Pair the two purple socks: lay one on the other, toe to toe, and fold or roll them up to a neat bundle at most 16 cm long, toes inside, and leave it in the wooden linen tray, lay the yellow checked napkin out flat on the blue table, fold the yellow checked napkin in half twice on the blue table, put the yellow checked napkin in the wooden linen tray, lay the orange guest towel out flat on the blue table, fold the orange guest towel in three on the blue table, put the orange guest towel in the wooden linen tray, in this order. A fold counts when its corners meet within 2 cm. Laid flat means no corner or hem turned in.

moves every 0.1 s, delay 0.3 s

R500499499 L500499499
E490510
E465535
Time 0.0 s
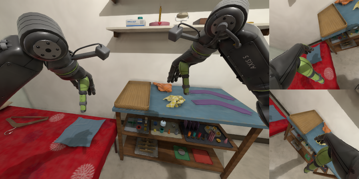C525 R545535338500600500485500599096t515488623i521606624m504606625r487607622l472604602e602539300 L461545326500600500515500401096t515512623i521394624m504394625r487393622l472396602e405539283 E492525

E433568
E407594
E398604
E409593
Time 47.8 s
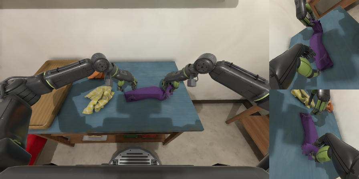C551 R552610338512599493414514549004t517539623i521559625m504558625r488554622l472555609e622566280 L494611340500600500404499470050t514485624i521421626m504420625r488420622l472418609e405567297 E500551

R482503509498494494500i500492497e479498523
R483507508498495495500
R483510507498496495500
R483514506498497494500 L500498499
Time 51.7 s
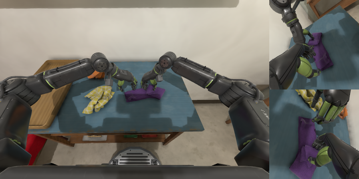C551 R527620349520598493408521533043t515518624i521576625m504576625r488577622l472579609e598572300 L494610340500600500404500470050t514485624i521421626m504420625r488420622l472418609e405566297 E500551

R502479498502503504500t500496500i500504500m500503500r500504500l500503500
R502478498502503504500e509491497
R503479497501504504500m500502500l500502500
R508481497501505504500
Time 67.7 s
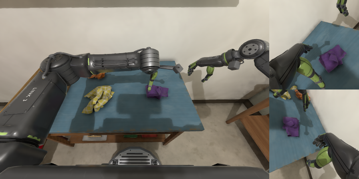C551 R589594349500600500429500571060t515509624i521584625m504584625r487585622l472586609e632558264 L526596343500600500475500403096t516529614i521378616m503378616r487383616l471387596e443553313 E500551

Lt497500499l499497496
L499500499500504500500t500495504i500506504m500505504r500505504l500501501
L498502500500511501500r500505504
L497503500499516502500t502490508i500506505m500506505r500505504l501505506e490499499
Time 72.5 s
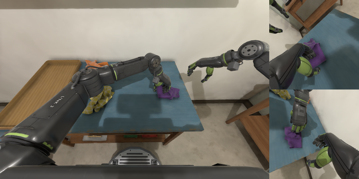C551 R589595349500600500429500571060t515509624i521584625m504584625r487585622l472586609e632558264 L545622345486599501401486503039t515480624i521426625m504426625r488425622l473423609e463566310 E500551

L511502498
L510502498i500497501
L508502498
L504499499t500507500i500488500m500490500r500493500l500494500
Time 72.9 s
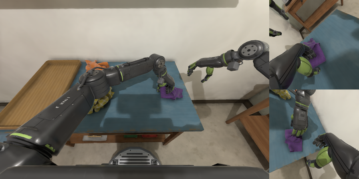C551 R589595349500600500429500571060t515509624i521584625m504584625r487585622l472586609e632558264 L550622345486599501401486503038t515480624i521428625m504427625r488425622l473423609e469566309 E500551

L500493499i500486500m500488500r500491500
L496487499t500509500i500483499m499485500r500489500l500491500
L494482500t500509500i500484498m499486499r500492500e495489504
L494480500t500510500i500486498m500489499r500492500l500494500
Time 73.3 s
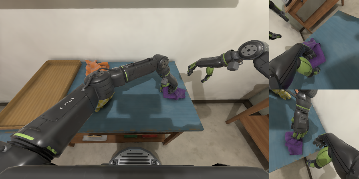C551 R589595349500600500429500571060t515509624i521584625m504584625r487585622l472586609e632558264 L553622345486599501401486503046t515483625i521423626m504422625r488422622l473420609e472566308 E500551

L494482500t500511500i500493500m500493500r500491500l500493498
L492485500500500499500t500511500i500497501m501495501r500491500l500492497
L489488500500501497500t500510500i500497502m500494501r500491500l500490496e486494505
L485490499499502496500t500510499i500494500m500492500r500490500l500491496
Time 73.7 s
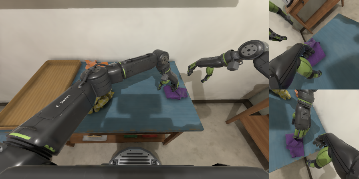C551 R589595349499600500429500571060t515509624i521584625m504584625r487585622l472586609e632558264 L551614345486599501401486503078t515496625i521402624m504405625r487408622l472410609e469562310 E500551

L482491500499502495500t501508499i500493499m500492500l500492496e478497505
L481492500500502495500t501508497i500492496m500490497r500489497l500494496
L481493500500501496500t500509496i500488495m500491497r500491496
L483495500499501495500t500509495i500490494m500491495r500490495l499491494
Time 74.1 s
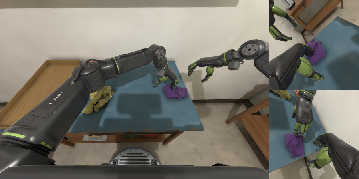C551 R589594349500600500429500571060t515509624i521584625m504584625r487585622l472586609e632558264 L546610345490600501401490505096t515508624i521398625m504398626r487397622l472399604e460559312 E500551

L485495500499502495500t498510494i500488493m500491494r500491495l500490493
L489497500500502497500t497507496i500490494m500494496
Lt500504498i500495497l500495496
Lt501502499l499496497
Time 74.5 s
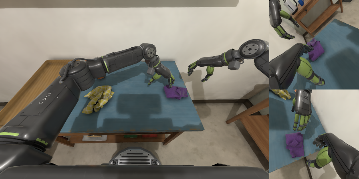C551 R589594349499600500429500571060t515509624i521584625m504584625r487585622l472586609e632558264 L540607346498600501400498507096t515519619i521388621m504386621r487386617l472393600e451561312 E500551

hold
hold
R506497498 L503500498500498495500t500495503i500507504m500505503r500506504l500505504
R514496496 L509501497500496491500t500490506i500513507m500511507r500512507l500510508
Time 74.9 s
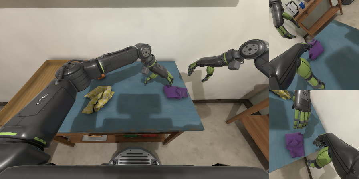C551 R589594349499600500429500571060t515509624i521584625m504584625r487585622l472586609e632558264 L538607346500600501400499509096t515524616i521382617m504382618r487381615l472385595e449561312 E500551

R521495495 L513502497500496489500t500488506i500513507m500512506r500513506l500511508e497511498
R525495494 L517502496500496489500i500512505m500512504r500513503l500512507
R529494494 L519504496500496489500t500487503i500511502m500512501r500512501l500510505
R530494494 L520505496500496489500i500510501m500513500r500513500
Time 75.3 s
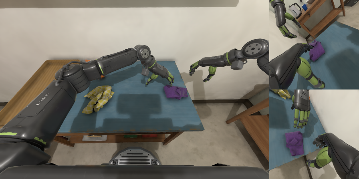C551 R594594348500600500429500571060t515509624i521584625m504584625r487585622l472586609e633557261 L541607345508600501400508505096t515518620i521390622m504389623r487389620l472392600e448564312 E500551

R530494495 L520505496500496489500t500495501i500511500m500512500r500512500l500502501
R530493494 L519504496500496490500t500499500i500511500m500512500r500512500l501505503
R527493495 L517505496500496490500t500492500i500511500m500512500r500512500l501517503
R524494495 L514506497501495489500t500487500i500511500m500512500r500512500l500515503
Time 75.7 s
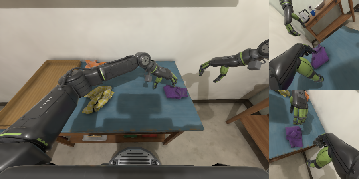C551 R608592346499600500429500571060t515509624i521584625m504584625r487585622l472586609e634556257 L551610344526597501403526499082t515504624i521406626m504407625r487408621l472404606e449571310 E500551

R520495496 L509507497501495489500t500488500i500511500m500512500r500512500l500511500
R516495497 L504506498500496490500t500489500i500511500m500512500r500512500l500510499
R508497498 L501507499500498494500t500489500i500512500m500512500r500512500l500511500
L500508499t500489500i500512500m500511500r500507500l500512500
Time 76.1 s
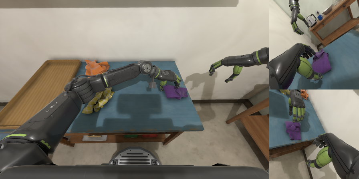C551 R618590344499600500429500571060t515509624i521584625m504584625r487585622l472586609e635555256 L558612343538592504408539493060t515495624i521419626m504420625r487421621l472419610e449579307 E500551

L500509499500500499500t500489500i500506500m500505500r500505500l500505500
L500510499t500489500i500505500m500504500r500503500l500504500
L499509499t500495500m500501500e503502499
R499498499 L499506499500500501500t501497499i500506499m500503500r500503500l500503500
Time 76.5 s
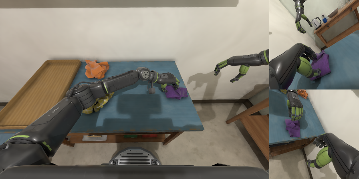C551 R622589344499600500429500571060t515509624i521584625m504584625r487585622l472586609e635555256 L559616343545589505411545491033t515482624i521434626m504435625r487434622l472432609e449584305 E500551

L501502500500500505500t500498500i500497500m500497500r500497500l500497500
L504499499500500508500t500502500i500493500m500493500r500493500l500493500
L505497499499500510500i500492500
L505499500499500510500t500504500i500494500m500494500r500494500l500494500
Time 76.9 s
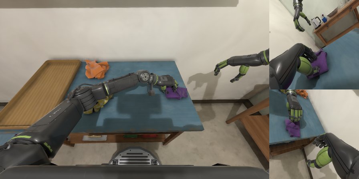C551 R622589344500600500429500571060t515509624i521584625m504584625r487585622l472586609e635555256 L560620343542590504410543491021t515474624i521438625m504437625r487436622l472435609e451583306 E500551

L505498500499500509500t500504500i500495500m500496500r500495500l500495500
L504498500500500507500t500505500i500495500m500496500r500495500l500495500
L505498499500500507500t500506500i500494500m500494500r500494500l500494500
L505499499499500507500r500496500
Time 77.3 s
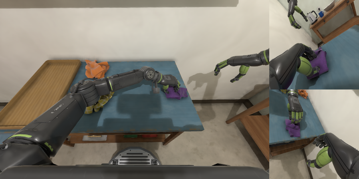C551 R622589344500600500429500571060t515509624i521584625m504584625r487585622l472586609e635555256 L561620343531595503405531490033t515477624i521430626m504429625r487429622l472427609e457576308 E500551

L505499499499500507500t500507500i500493500m500493500r500494500l500494500
L505499500500500507500t500505500i500495500m500496500
L505499500500500506500t500508500i500492500m500493500r500493500l500493500
L505500499500500506500t500504500i500496500m500496500r500496500l500496500
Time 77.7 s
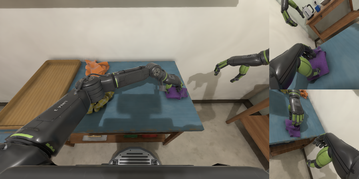C551 R622589344500600500429500571060t515509624i521584625m504584625r487585622l472586609e635555256 L564620343519598502402519490047t515484624i521422626m504422625r487421622l472419609e463572309 E500551

L505500499500500506500t500508500i500492500m500492500r500492500l501493499
L505500500500500506500t500505500i500496500m500495500r500495500l501496499
L504501500500499505500t500508500i500492500m500492500r500492500l500494498
L504501499499500505500
